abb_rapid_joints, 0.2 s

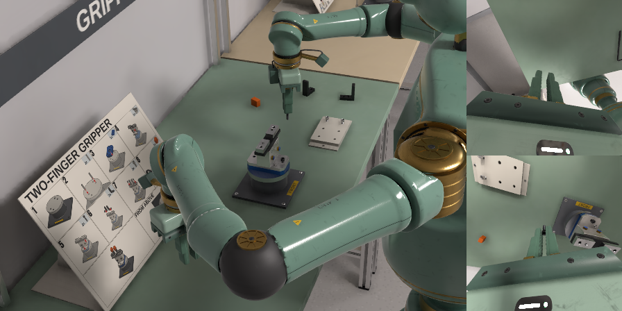R joints 69 52 -66 101 -145 118 -24, 471 -286 1010, 0 0 -100, -49 87 0, 8. L joints 93 61 -91 108 122 -106 52, 441 311 1050, 0 1 -100, -49 -87 0, 12. Torso joints 398. Base. Camera -51 1104 1923, 36 -73 -58, -91 -40 -6
T_ROB_R: MoveAbsJ [68.7,51.5,-65.9,100.6,-144.8,118.0,-24.0], vmax, fine, tool0;
T_ROB_R: g_MoveTo 8.3;
T_ROB_L: MoveAbsJ [92.6,61.0,-91.4,108.0,122.0,-106.4,51.7], vmax, fine, tool0;
T_ROB_L: g_MoveTo 11.6;
Set_torso [397.7];
Set_base [0.0,0.0,0.0];

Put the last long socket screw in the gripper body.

T_ROB_R: MoveAbsJ [74.4,43.0,-67.8,97.4,-146.9,123.9,-10.5], vmax, fine, tool0;
T_ROB_R: g_MoveTo 0.3;
T_ROB_L: MoveAbsJ [92.6,61.0,-91.4,108.0,122.0,-106.4,51.6], vmax, fine, tool0;
Set_base [0.0,0.2,0.0];
